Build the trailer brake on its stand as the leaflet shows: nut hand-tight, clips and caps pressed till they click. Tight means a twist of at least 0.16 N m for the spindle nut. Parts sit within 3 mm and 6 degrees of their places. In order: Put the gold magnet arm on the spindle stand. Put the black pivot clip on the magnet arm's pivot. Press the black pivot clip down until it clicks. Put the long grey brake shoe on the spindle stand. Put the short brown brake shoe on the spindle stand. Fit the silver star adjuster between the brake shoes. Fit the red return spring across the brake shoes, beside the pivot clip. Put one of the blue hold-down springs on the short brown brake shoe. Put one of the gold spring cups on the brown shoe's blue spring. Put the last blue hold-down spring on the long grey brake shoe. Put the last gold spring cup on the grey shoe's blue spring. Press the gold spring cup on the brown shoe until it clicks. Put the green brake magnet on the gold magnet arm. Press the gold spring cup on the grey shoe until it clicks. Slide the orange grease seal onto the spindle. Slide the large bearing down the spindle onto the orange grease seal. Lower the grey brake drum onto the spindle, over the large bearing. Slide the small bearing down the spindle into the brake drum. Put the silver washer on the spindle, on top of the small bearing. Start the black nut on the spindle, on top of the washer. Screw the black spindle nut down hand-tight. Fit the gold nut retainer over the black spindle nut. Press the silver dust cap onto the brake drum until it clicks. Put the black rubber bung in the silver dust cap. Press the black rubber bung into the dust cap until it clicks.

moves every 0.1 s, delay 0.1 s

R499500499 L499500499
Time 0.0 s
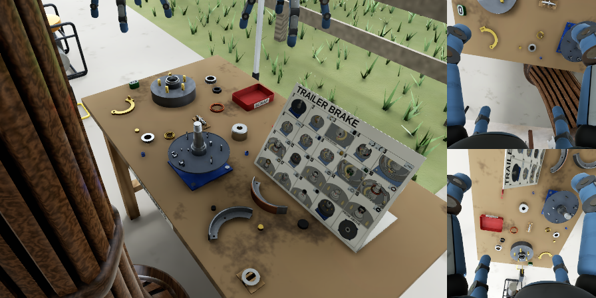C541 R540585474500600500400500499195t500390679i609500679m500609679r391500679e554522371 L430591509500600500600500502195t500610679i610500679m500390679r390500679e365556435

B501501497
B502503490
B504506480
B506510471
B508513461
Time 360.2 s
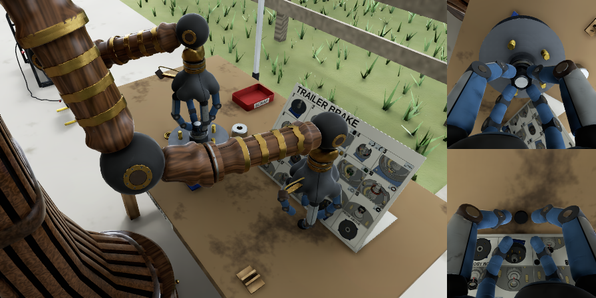C541 R556683393500600500516500599053t500464678i536500679m500537678r463500679e460602356 L480653453500600500463500593032t500526679i526500678m500474679r474500678e380605468

L498502500500531500500
L498501500500532500500
L498501500500532500500
L498501500500531499500
L498501500500531499500
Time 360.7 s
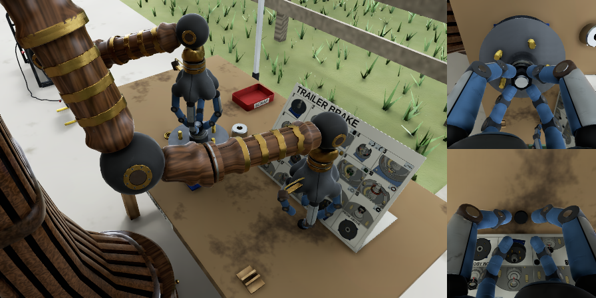C541 R556683394500600500516500599053t500464678i536500679m500537678r463500679e460602356 L480653453500600500523500597032t500526679i526500678m500474679r474500678e380605469

L498502500501531500500
L499501500501531500500
L499501501500532500500
L498501501500532500500
L498501501500531500500
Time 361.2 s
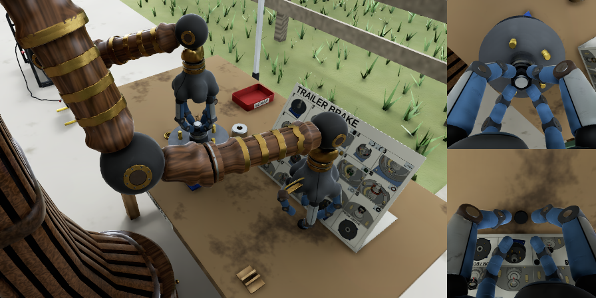C541 R556683394500600500516500599053t500464678i536500679m500537678r463500679e460602356 L480653453500600500574500567032t500526679i526500678m500474679r474500678e379605469

L499502501500531500500
L499501500500532500500
L498501500500524500500
L498501501500511499500
hold
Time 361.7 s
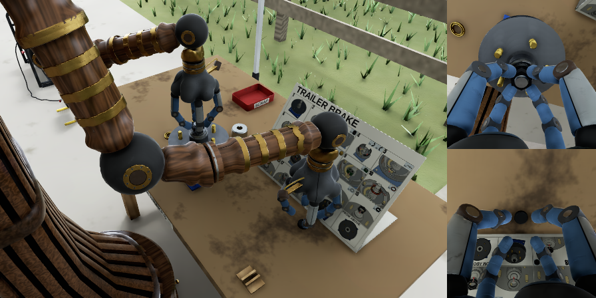C541 R556683394500600500516500599053t500464678i536500679m500537678r463500679e460602356 L480653453500600500599500517032t500526679i526500678m500474679r474500678e379605469

L499501500500500500500
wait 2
Lt500494497i491499496m502510495r509502496
Lt500501500i499500500m500501500r501500500
Li501500500m500499500r499500500
Lt500501500i501500500m500498500r499500500
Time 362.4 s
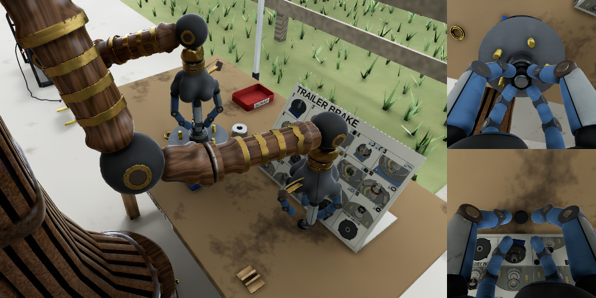C541 R556683394500600500516500599053t500464678i536500679m500537678r463500679e460602356 L480653453500600500599500515035t500528679i527501679m500473679r473500679e379605469

Lt500502500i502500500m500498500r498500500
Lt500503500i503500500m500498500r498500500
Lt500508500i508499500m500492500r492500500
Lt500506500i507499500
hold
hold
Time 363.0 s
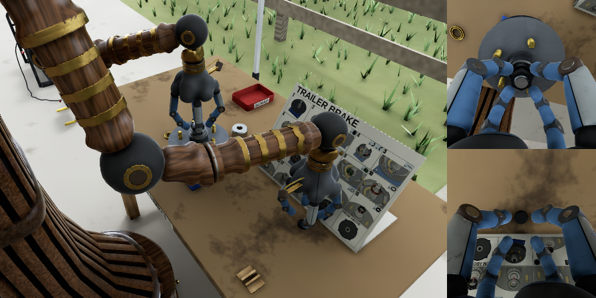C541 R556683394500600500516500599053t500464678i536500679m500537678r463500679e460602356 L480653453500600500599500515049t500535679i534500679m500466679r466500679e379605469

L498500500500489500500
L499500500500470500500
L499501500500458500500
L499501500500454500500
L499501500500453500500
